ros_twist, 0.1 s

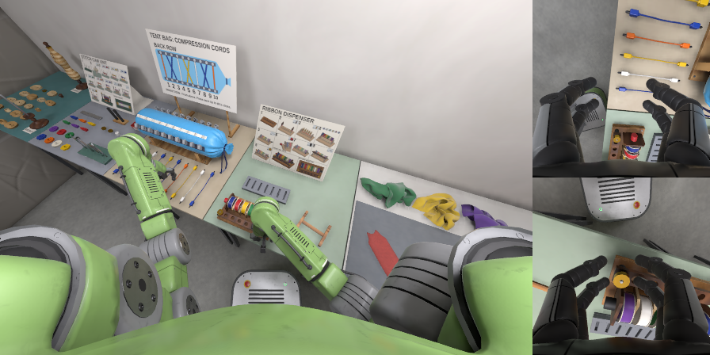R 298 3 67, 0 0 -100, 7 100 0, 38, tips 18 -27 147, 18 27 147, -18 26 147, -18 -27 147. L 466 422 187, 10 13 -99, 96 -28 6, 69, tips 18 43 147, 18 -43 147, -18 -43 147, -18 43 147. Base. Head 0 57. Camera 101 1 818, 54 0 -84, 0 -100 0

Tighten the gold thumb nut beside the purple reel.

right_twist: {linear: {x: -0.001, y: -0.007, z: 0.003}, angular: {x: 0.00, y: 0.00, z: 0.55}}
right_gripper: {position: 0.044}
right_thumb: {thumb_x: 0.000, thumb_y: 0.000, thumb_z: 0.000}
right_index: {index_x: 0.000, index_y: 0.000, index_z: 0.000}
right_middle: {middle_x: 0.000, middle_y: 0.000, middle_z: 0.000}
right_ring: {ring_x: 0.000, ring_y: 0.000, ring_z: 0.000}
left_twist: {linear: {x: 0.000, y: 0.000, z: 0.000}, angular: {x: 0.00, y: 0.00, z: 0.00}}
left_gripper: {position: 0.070}
left_thumb: {thumb_x: 0.000, thumb_y: 0.000, thumb_z: 0.000}
left_index: {index_x: 0.000, index_y: 0.000, index_z: 0.000}
left_middle: {middle_x: 0.000, middle_y: 0.000, middle_z: 0.000}
left_ring: {ring_x: 0.000, ring_y: 0.000, ring_z: 0.000}
cmd_vel: {linear: {x: 0.000, y: 0.000}, angular: {z: 0.00}}
head: {pan: 0.00, tilt: 0.00}
